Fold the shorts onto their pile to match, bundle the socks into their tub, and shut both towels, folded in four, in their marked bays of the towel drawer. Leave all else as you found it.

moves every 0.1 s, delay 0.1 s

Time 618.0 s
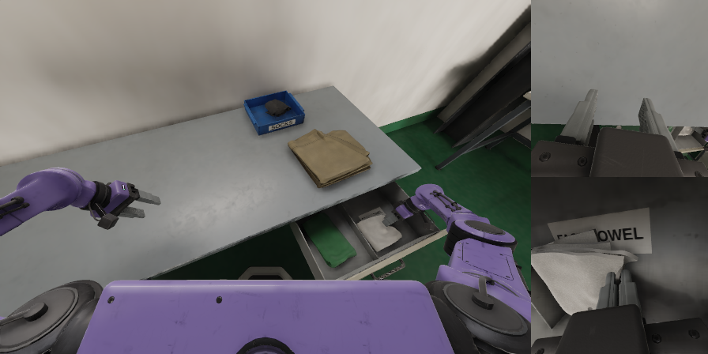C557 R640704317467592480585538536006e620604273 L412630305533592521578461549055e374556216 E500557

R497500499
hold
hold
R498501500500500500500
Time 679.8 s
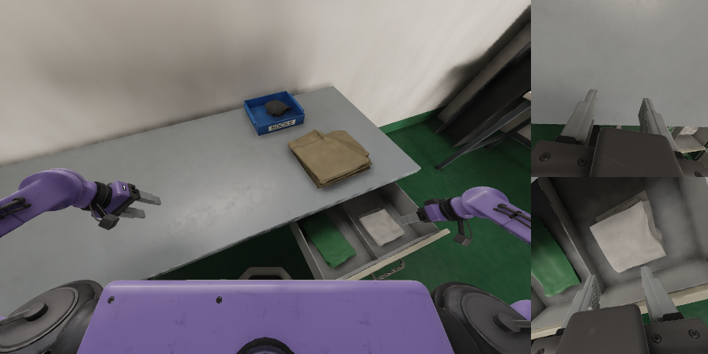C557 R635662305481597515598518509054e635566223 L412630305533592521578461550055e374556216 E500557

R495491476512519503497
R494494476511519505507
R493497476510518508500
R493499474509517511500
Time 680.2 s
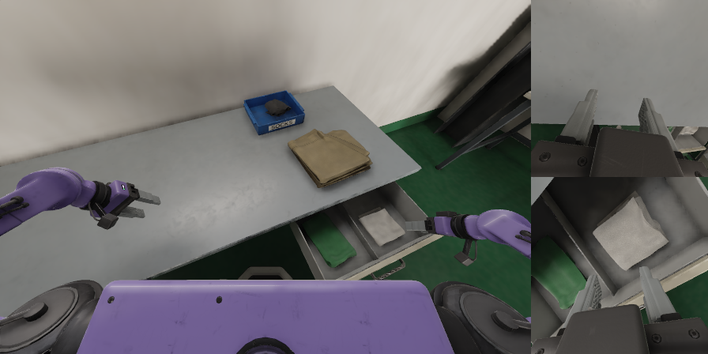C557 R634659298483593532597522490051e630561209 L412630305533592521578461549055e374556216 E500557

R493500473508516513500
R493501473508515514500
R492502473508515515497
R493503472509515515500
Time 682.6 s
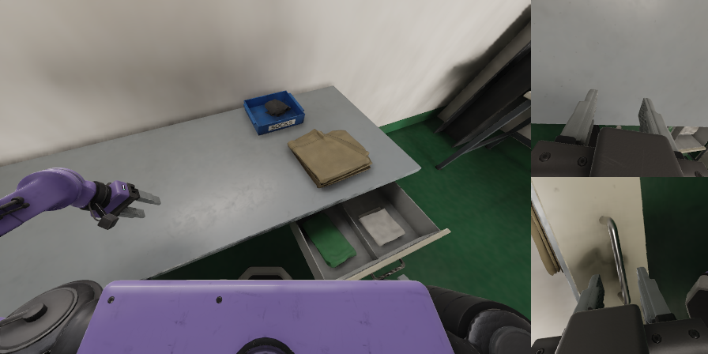C557 R624688261464540584516591463044e618590192 L412630305533592521578461550055e374557216 E500557

hold
hold
hold
R497503507
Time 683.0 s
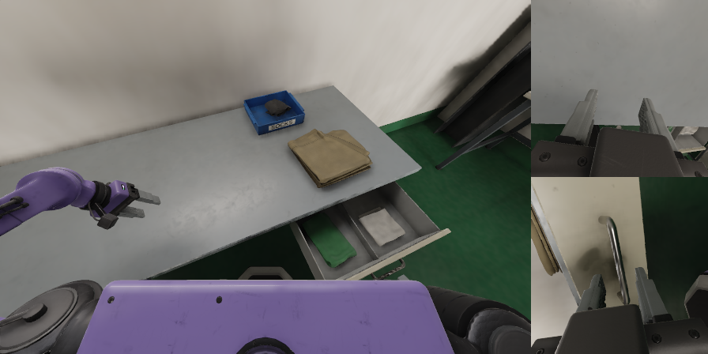C557 R624688261464541584517591463040e618589192 L412630305533592521578461550055e374557216 E500557

R494506514500500500496
R492508521
R491509522500500500496
R492508520
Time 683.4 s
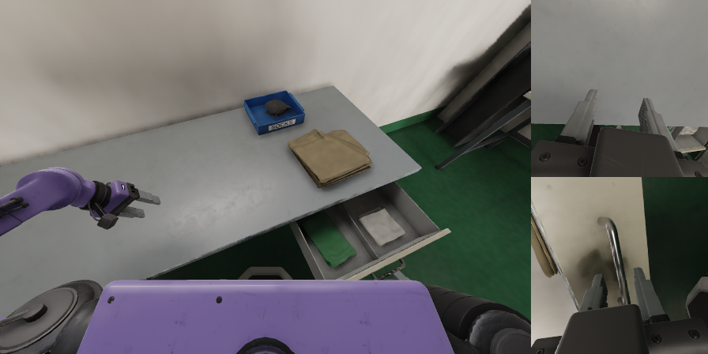C557 R622690266464541584517591463032e618592194 L412630305533592521578461550055e374557216 E500557

R494507516
R497504511
hold
hold
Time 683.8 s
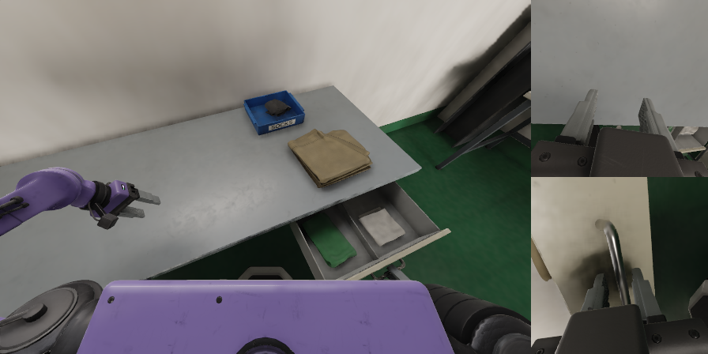C557 R621692271464541584517591463032e619594195 L412630305533592521578461549055e374557216 E500557

R500500500500500500494
R500500500
R500500500500500500494
hold
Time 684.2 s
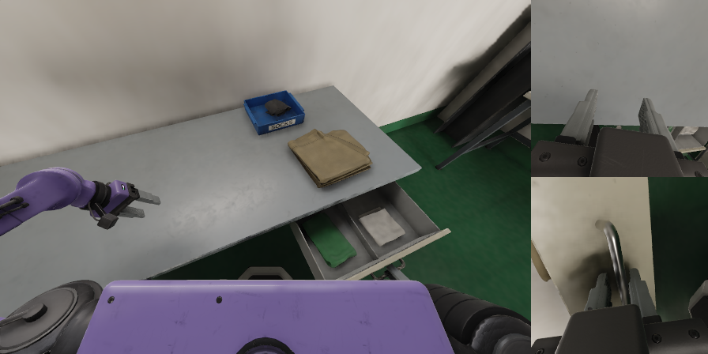C557 R621692271464541584517591463020e619594195 L412630305533592521578461549055e374557216 E500557

R500500500500500500494
hold
R500499501500500500495
hold
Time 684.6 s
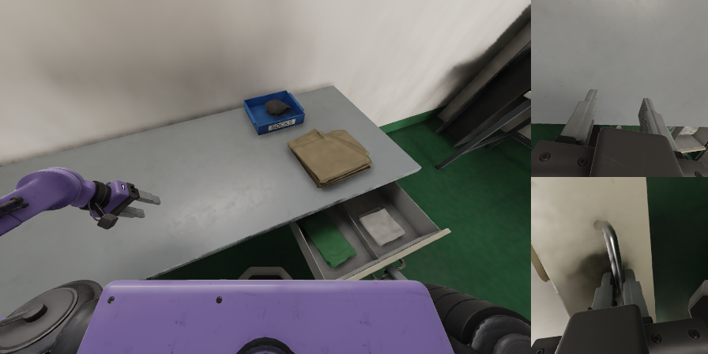C557 R620692270464541584517591462012e618594195 L412630305533592521578461550055e373557216 E500557

R499497501500500500496
hold
hold
hold
hold
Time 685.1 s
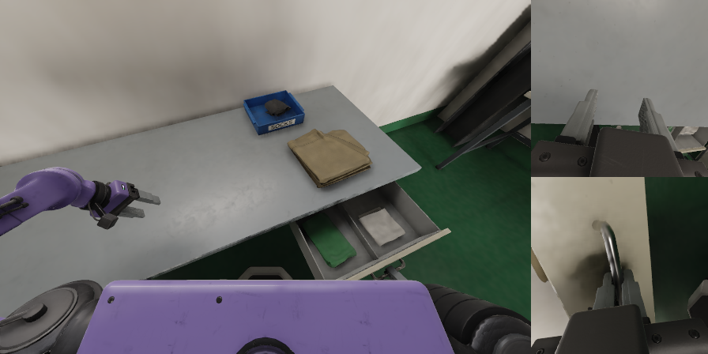C557 R620692270464542584517591462012e618594195 L412630305533592521578461550055e373557216 E500557

R498498504
R497498507
R495498513
R492498518
R490498524
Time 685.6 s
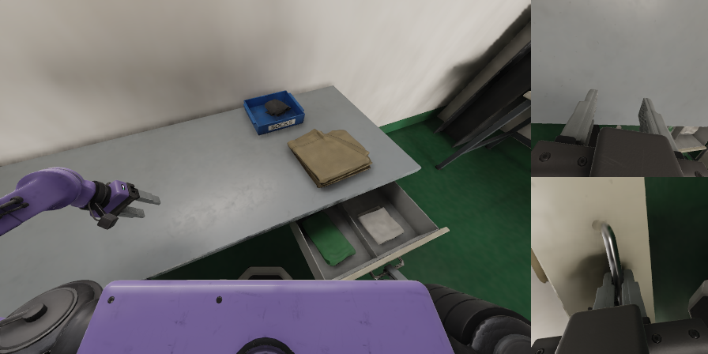C557 R619692273464542584517591462012e619595196 L412630305533592521578461549055e373557216 E500557

R488499529
R486499534
R485499536
R484500539
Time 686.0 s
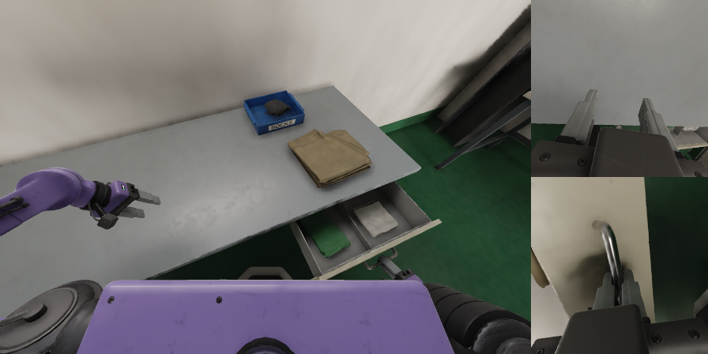C557 R616692283465542584517591462012e620597199 L412630305533592521578461549055e374557216 E500557

R484500540
R484499540
R485499540
R484499540
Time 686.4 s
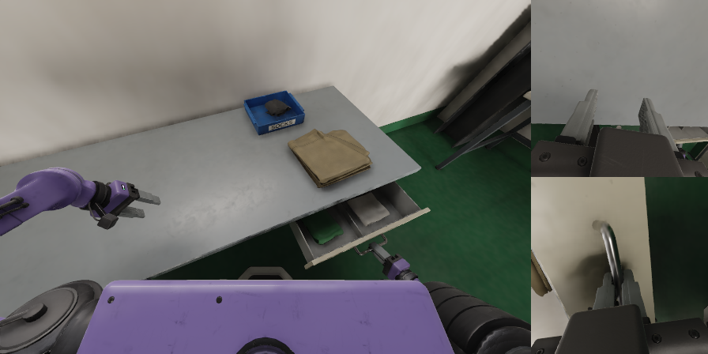C557 R610692296465541584517591462012e622600204 L412630305533592521578461549055e374557216 E500557

R484499541
R483499540
R483499539
R483499538
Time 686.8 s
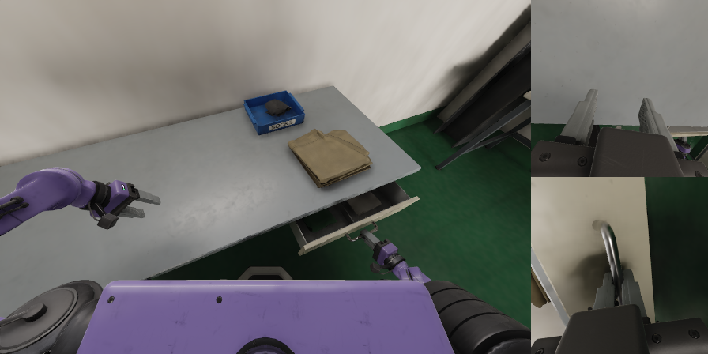C557 R605692309465541584517591462012e622605209 L412630305533592521578461549055e374557216 E500557

R483500537
R484500535
R486500532
R487499528
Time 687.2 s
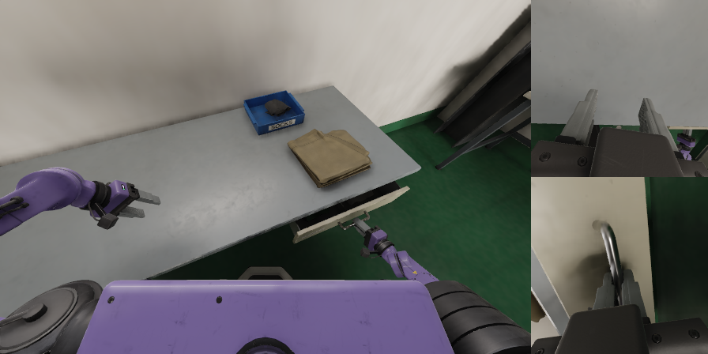C557 R600692321465541584517591462012e622610216 L412630305533592521578461549055e374557216 E500557

R488499526
R489499523
R490498521
R491498517
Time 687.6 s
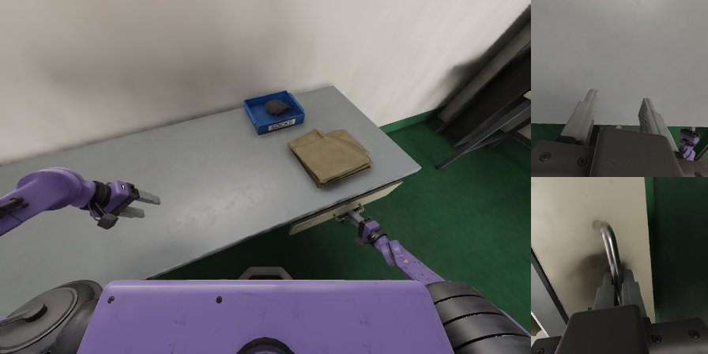C557 R597692329465541584517591462012e622613221 L412630305533592521578461549055e373557216 E500557

R492498515
R493498513
R494498510
R495498506
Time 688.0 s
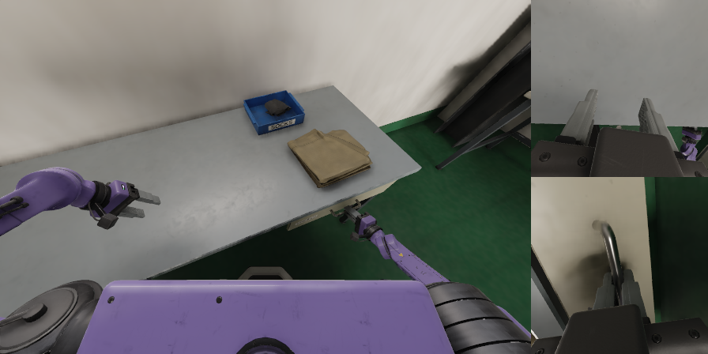C557 R595692333465542584517591462012e621615224 L412630305533592521578461550055e373557216 E500557

hold
hold
hold
R497498502
R496498504
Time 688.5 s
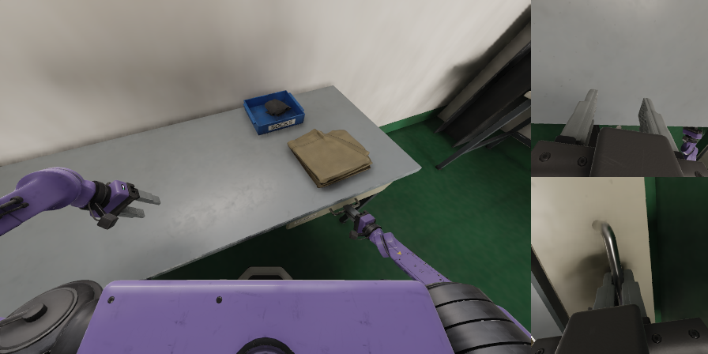C557 R594692334465542584517591462012e621615224 L412630305533592521578461550055e373557216 E500557

R496498505
R496498506
R496498506
R496498506
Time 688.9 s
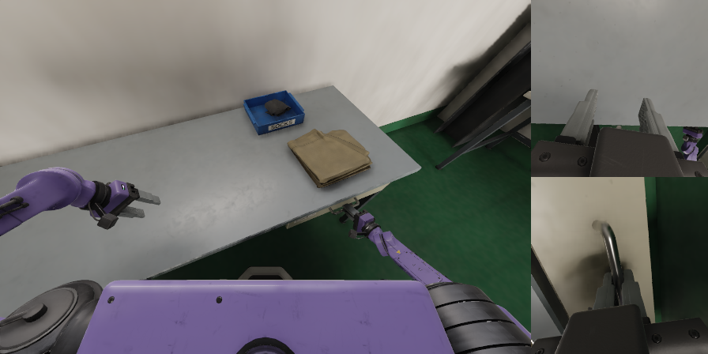C557 R594692335465542584517591462012e621615225 L412630305533592521578461549055e373557216 E500557

hold
hold
hold
R497498504501500501515
R498498502501500501526
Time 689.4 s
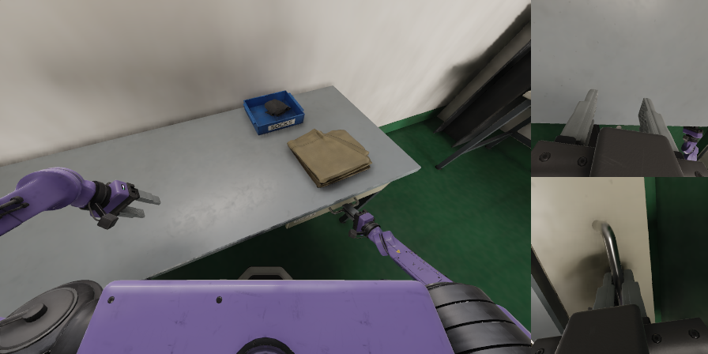C557 R594692336465542584517591462014e621615226 L412630305533592521578461549055e373557216 E500557

R499499500
R502501494500500500506
R505498488
R507494482500500500508 L501499500
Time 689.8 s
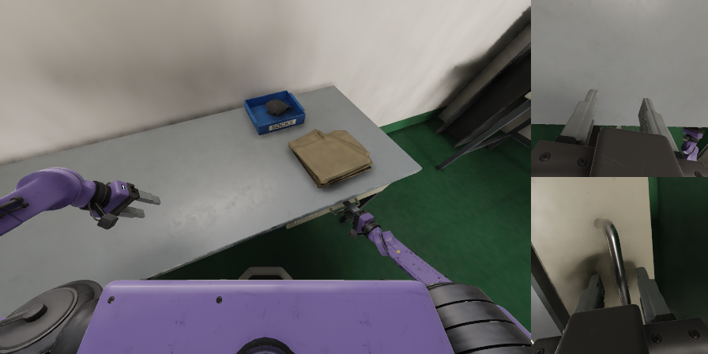C557 R594692334464541584517591463044e622615224 L412630305533592521578461550055e374557216 E500557

R511489474
R513485468500500500512 L500500501
R516481460
R518477455501500500514 L500500499
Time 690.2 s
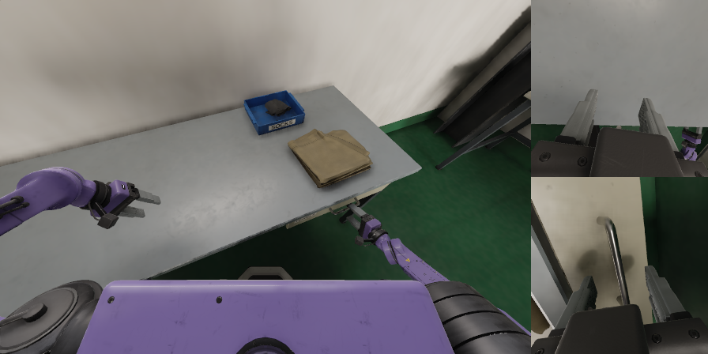C557 R598687325465541584517591462064e624608216 L412630305533592521578461549055e374557216 E500557

R519475450
R520474448501500500516
R520475449
R519477454
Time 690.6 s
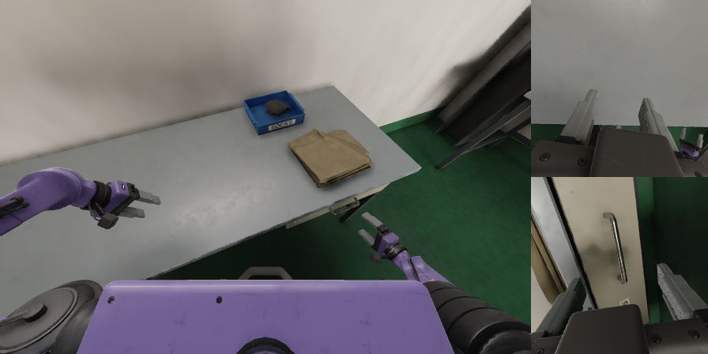C557 R605679308465541584517591462094e624595204 L412630305533592521578461550055e374557216 E500557

R513484468
R507491483
hold
hold
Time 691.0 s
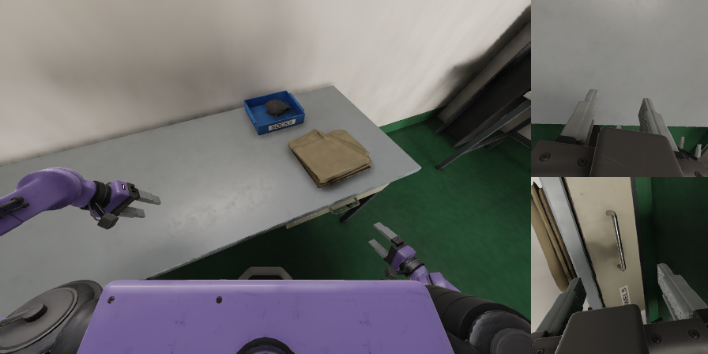C557 R608675300465541584517591463094e623589199 L412630305533592521578461549055e374557216 E500557

hold
hold
hold
hold
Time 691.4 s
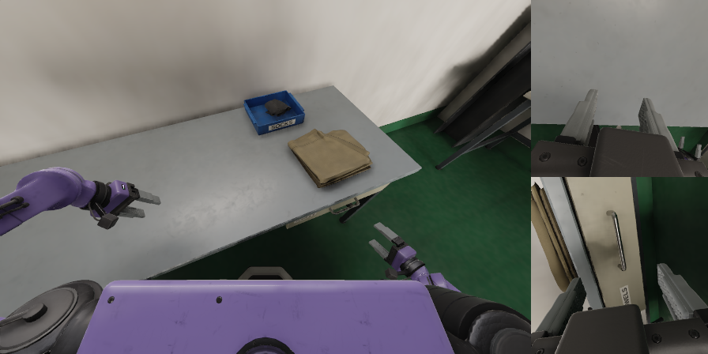C557 R608675300465541584517591463094e623589199 L412630305533592521578461549055e374557216 E500557

hold
hold
hold
hold
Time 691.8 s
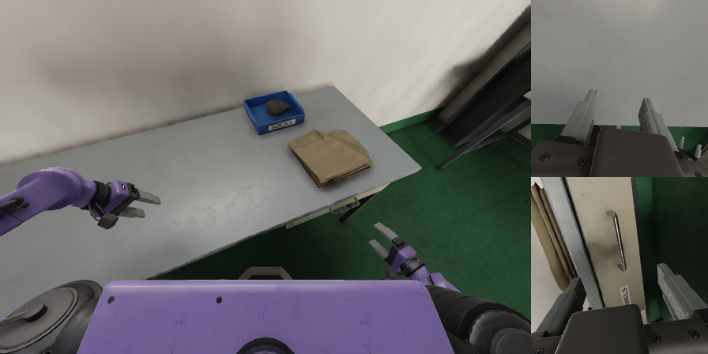C557 R608675300465541584517591463094e623589199 L412630305533592521578461550055e374557216 E500557

done
